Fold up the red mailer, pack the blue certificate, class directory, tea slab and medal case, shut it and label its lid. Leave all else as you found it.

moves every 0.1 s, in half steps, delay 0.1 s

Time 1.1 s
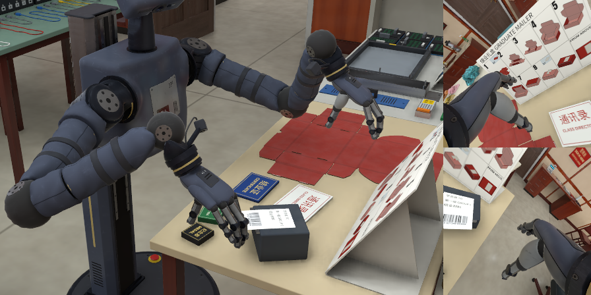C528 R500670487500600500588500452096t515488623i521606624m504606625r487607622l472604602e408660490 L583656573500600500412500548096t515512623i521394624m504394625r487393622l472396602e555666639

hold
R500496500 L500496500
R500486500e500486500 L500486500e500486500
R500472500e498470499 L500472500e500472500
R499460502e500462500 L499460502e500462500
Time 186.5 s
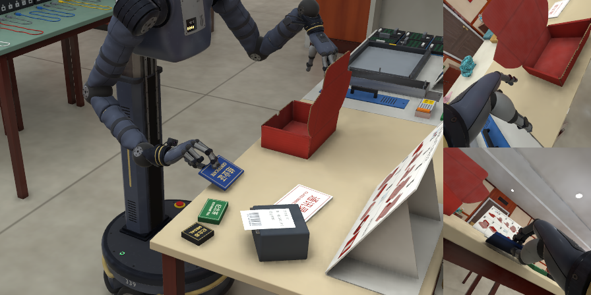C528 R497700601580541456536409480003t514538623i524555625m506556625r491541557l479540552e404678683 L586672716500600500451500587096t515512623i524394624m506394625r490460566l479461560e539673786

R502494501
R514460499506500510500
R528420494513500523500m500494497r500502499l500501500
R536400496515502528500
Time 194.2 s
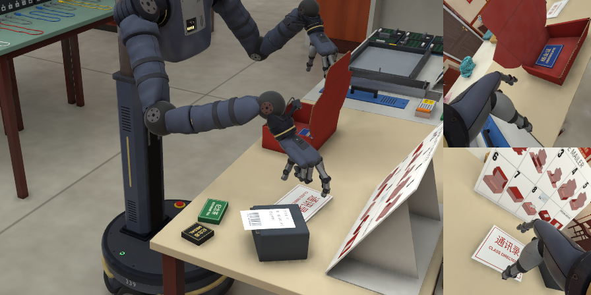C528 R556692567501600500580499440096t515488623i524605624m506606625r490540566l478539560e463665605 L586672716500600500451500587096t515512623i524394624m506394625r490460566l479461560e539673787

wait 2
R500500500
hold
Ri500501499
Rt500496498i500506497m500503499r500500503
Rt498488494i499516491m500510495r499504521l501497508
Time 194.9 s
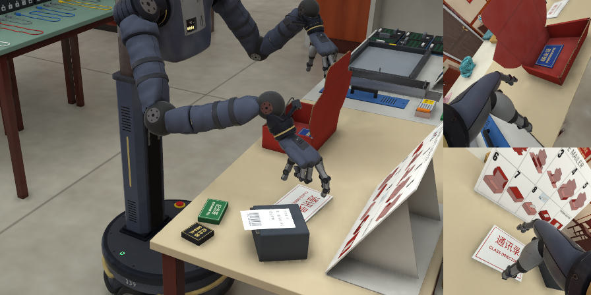C528 R556692567501600500580499440096t515488623i523604625m506606625r490540566l478539560e462665605 L586672716500600500451500587096t515512623i524394624m506394625r490460566l479461560e539673787

Rt500481488i498519488m499516490r497531545l498511534
Rt500481486i498520486m498517487r497575540l494549544
Rt498488490i499513488m498511491r497578518l490585515
Rt501495495m499509492r501553496l491571492
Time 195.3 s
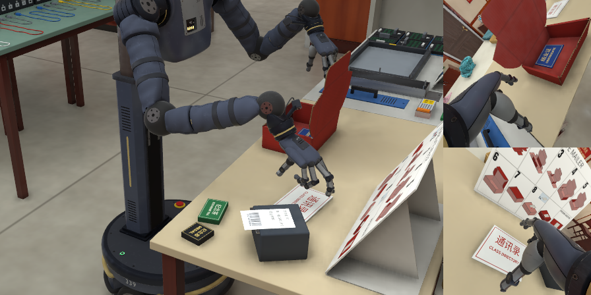C528 R556692567501600500580499440096t515469612i522622615m505621616r487570612l477551596e462665605 L586672716500600500451500587096t515512623i524394624m506394625r490460566l479461560e539673787

Rt501498498m500505496l497538478
Rr501512494l500511489
R501510503501502498500t500504504i500492506m500494506r500500503l503497503
R507542508505508496500t500512509i500486511m500489510r500492508l503491510
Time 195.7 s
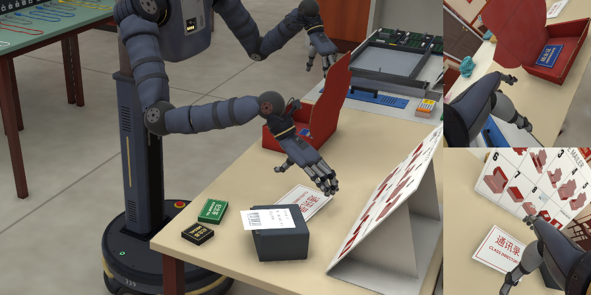C528 R556692567501600500580499440096t515464607i521630607m504630608r488625608l469624585e462665605 L586672716500600500451500587096t515512623i524394624m506394625r490460566l479461560e539673787

R508564511506512497500t500512509m500488510l502495505
R504554509504508497500t500508506i500498501m500499500r500495503l501497503
R501530503501502498500t500496497i500501499m500500499r500499501
R500512500t500497498i500499501m500498501l500498502
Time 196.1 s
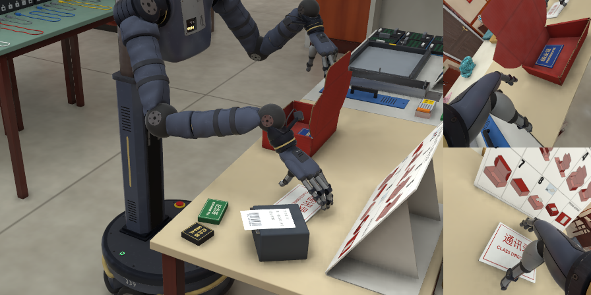C528 R558703569503600503576499435096t515476617i521619616m504620617r488618615l472616593e462669610 L586672716500600500451500587096t515512623i524394624m506394625r490460566l479461560e539673787

R500502500t500499498r500499501
Rt500502501l500499501
Rt500504503
Rt500507504i500495502m500498501
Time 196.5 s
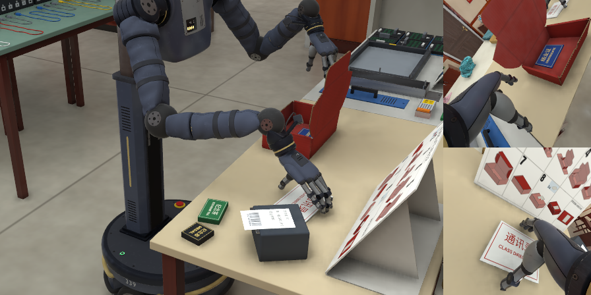C528 R558704569503600503576499435096t515474615i521617618m504617619r488617616l472614595e462669610 L586672716500600500451500587096t515512623i524394624m506394625r490460566l479461560e539673787

Rt500501500i500497502r500498501l500498501
Rt500504502i500495503m500495503r500494503l500495504
Ri500496503m500496503
Ri500495503m500496503r500495503l500495504
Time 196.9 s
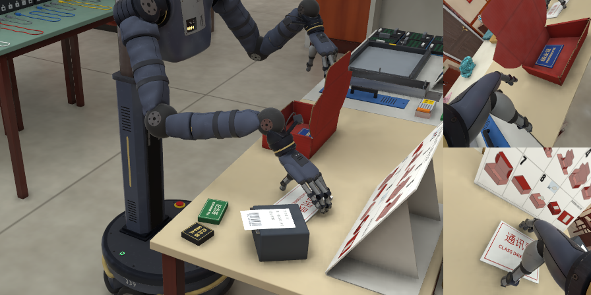C528 R558704569503600503576499435096t515478617i521613620m504615620r488615617l472612597e462669610 L586672716500600500451500587096t515512623i524394624m506394625r490460566l479461560e539673787

Rt500502502m500496503r500496502l500496503
Rt500502502
Rt500505502
Rt500506502i500497501m500498500
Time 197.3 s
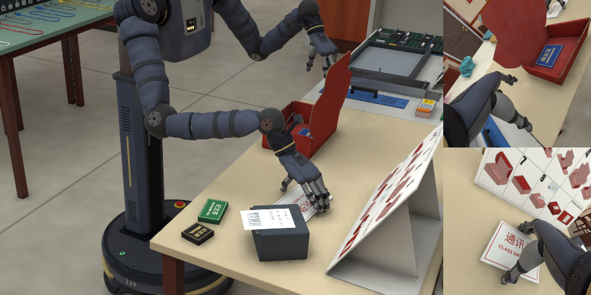C528 R558704569503600503576499435096t515481620i521608623m504610624r488609620l472607601e462669610 L586672716500600500451500587096t515512623i524394624m506394625r490460566l479461560e539673787

Rt500503501i500499500m500499500
R492500507500498500500
R480500517
R465500524500496500500i500501500
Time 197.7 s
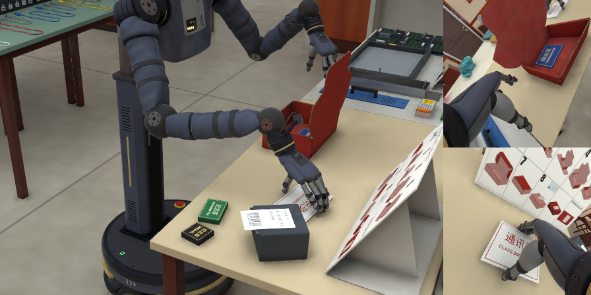C528 R557704570504600503577499436096t515486622i521607623m504608624r488609620l472606601e460670610 L586672716500600500451500587096t515512623i524394624m506394625r490460566l479461560e539673787

R452500531500494500500e445510498
R445500536500492500500
R443500540500490500500
R441502539502492501500
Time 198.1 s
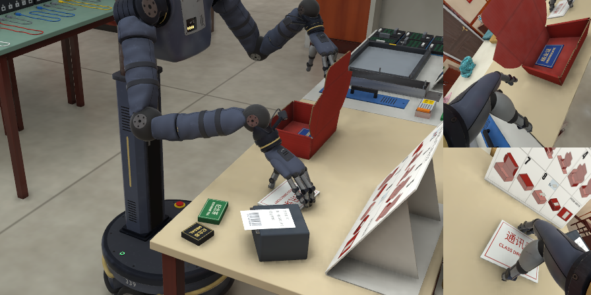C528 R546704577504600502580498440096t515486622i521608623m504609624r488609620l472606601e446673610 L586672716500600500451500587096t515512623i524394624m506394625r490460566l479461560e539673787

R439502538502492501500
R437500537502492501500
R437500537502492501500
R438500535500490500500
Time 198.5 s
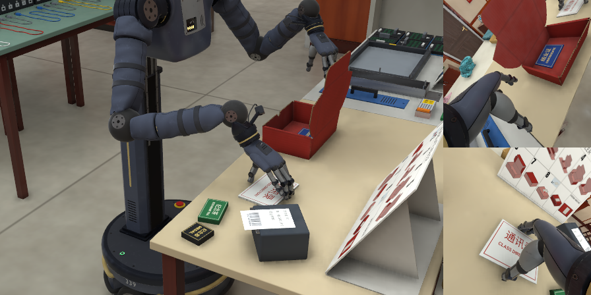C528 R534704585504600503583499444096t515486622i521608623m504609624r488609620l472606601e435673611 L586672716500600500451500587096t515512623i524394624m506394625r490460566l479461560e539673787

R438500535500490500500
R436500532501492503500
R436500532501492503500
R439500529500492500500
